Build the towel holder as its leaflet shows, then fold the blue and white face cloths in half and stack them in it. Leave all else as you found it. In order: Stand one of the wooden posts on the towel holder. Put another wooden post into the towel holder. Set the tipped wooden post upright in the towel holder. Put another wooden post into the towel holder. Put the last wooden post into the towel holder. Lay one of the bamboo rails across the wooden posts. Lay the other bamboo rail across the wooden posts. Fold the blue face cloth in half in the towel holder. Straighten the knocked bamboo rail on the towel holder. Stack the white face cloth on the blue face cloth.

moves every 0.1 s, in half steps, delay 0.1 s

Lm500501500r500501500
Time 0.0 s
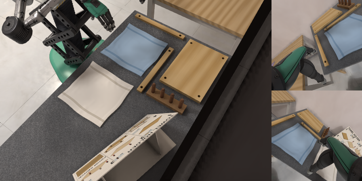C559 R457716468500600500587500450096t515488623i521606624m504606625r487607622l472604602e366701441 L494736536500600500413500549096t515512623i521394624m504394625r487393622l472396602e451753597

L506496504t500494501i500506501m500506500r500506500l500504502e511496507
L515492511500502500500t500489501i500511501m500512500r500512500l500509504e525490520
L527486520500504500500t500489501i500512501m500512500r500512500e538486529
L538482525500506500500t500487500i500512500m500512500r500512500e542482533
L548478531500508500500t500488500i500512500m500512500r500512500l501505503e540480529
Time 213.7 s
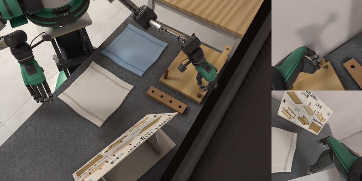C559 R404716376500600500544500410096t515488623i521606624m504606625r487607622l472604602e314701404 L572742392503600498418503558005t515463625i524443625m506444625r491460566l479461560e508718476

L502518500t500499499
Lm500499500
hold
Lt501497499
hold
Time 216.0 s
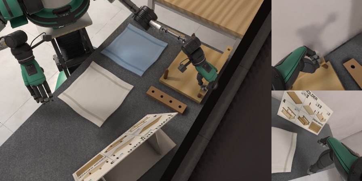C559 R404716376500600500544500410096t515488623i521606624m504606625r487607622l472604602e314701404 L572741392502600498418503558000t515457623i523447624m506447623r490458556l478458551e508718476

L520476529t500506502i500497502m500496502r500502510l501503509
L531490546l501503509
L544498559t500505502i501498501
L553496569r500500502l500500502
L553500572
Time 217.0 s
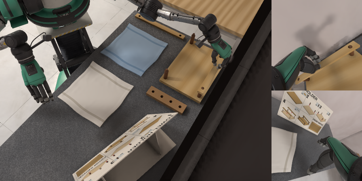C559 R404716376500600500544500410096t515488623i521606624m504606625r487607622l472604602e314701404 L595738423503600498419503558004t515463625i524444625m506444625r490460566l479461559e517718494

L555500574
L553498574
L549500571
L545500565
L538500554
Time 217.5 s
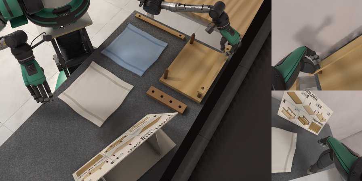C559 R404716376500600500544500410096t515488623i521606624m504606625r487607622l472604602e314701404 L608738442502600498419503558004t515463625i524444625m506444625r490460566l479461559e520714501

L531500544
R500500500 L520506529
L511510517
L502510506
L500504502
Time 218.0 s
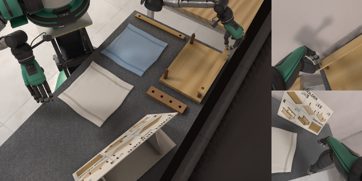C559 R404716376500600500544500410096t515488623i521606624m504606625r487607622l472604602e314701404 L612739449502600498419503558004t515463625i524444625m506444625r490460566l479461559e521713503

hold
hold
L498504500
L498508498
L500510498
L500512500
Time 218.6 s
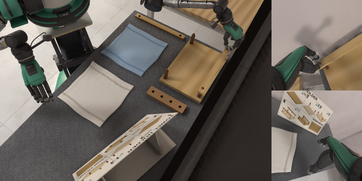C559 R404716376500600500544500410096t515488623i521606624m504606625r487607622l472604602e314701404 L612741448502600498418503558004t515463625i524444625m506444625r490460566l479461559e521713503

L500512500
L500512500
L500516500
L500522500
L502526498t500501500
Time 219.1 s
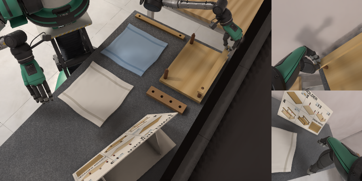C559 R404716376500600500544500410096t515488623i521606624m504606625r487607622l472604602e314701404 L612741449503600498418504558003t515462624i524444625m506444625r490460566l479461559e521714504

L502530498t500502500
L502532498
L504534498t500503501
L504534498
hold
Lt500504502
hold
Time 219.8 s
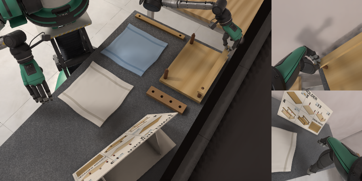C559 R403716377500600500544500410096t515488623i521606624m504606625r487607622l472604602e314701404 L612742449503600497418504558002t515461623i524444625m506444625r490460566l479461559e521714504

hold
L504526498t501512502i500493500m500494500
L502518498t501520501i500488500m500488500
L502508498t501528500i500483500m500484500
L500496498t501530499i500483500m500483501
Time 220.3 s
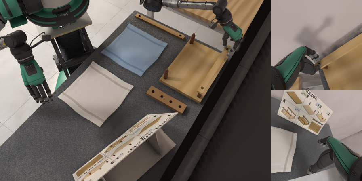C559 R404716376500600500544500410096t515488623i521606624m504606625r487607622l472604602e314701404 L612742448502600498419503558027t515475625i524433625m506433625r490460566l479461559e521714503

L496476498i500490500m500491500
L488458501500502498500t500501500i500496500
L468456498500508500500t499492501e502500524
L447464494500518500500t499490501i500501500e496514534
L429478489500526500500
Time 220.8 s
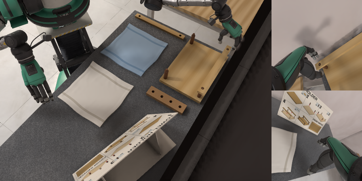C559 R404716376500600500544500410096t515488623i521606624m504606625r487607622l472604602e314701404 L606734447503600498422503563046t515485625i524424625m506424625r490460566l479461559e521715508

L417490486500534502500t500497500
L411494484500536502500
L409494484500538502500
L409496484500538502500
L409498484500538502500
